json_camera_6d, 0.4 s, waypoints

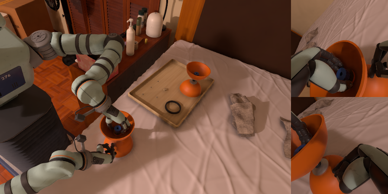R -134 191 675, 16 -32 93, 83 55 5, 0, tips 18 37 67, 14 40 105, 5 37 62. L -107 122 652, -9 67 74, -98 -20 7, 32, tips 13 -17 105, 18 -61 106, 4 -62 105. Base. Camera 687, 9 -67 -74
{"right": {"position": [-0.134, 0.191, 0.675], "rotation": [0.531, -0.767, -0.359, 0.831, 0.554, 0.045], "gripper": 0.000, "thumb": [0.018, 0.037, 0.067], "index": [0.014, 0.040, 0.105], "middle": [0.005, 0.037, 0.062]}, "left": {"position": [-0.107, 0.122, 0.652], "rotation": [-0.197, 0.714, -0.672, -0.976, -0.204, 0.070], "gripper": 0.032, "thumb": [0.013, -0.017, 0.105], "index": [0.018, -0.061, 0.106], "middle": [0.004, -0.062, 0.105]}, "base": [0.000, 0.000, 0.000]}

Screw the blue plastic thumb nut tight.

{"right": {"position": [-0.132, 0.193, 0.678], "rotation": [0.534, -0.767, -0.357, 0.830, 0.556, 0.045], "gripper": 0.000, "thumb": [0.018, 0.037, 0.068], "index": [0.011, 0.059, 0.108], "middle": [0.005, 0.037, 0.062]}, "left": {"position": [-0.105, 0.122, 0.653], "rotation": [-0.200, 0.714, -0.671, -0.976, -0.208, 0.070], "gripper": 0.019, "thumb": [0.014, -0.027, 0.104], "index": [0.018, -0.054, 0.105], "middle": [0.004, -0.057, 0.105]}, "base": [0.000, 0.000, 0.000]}
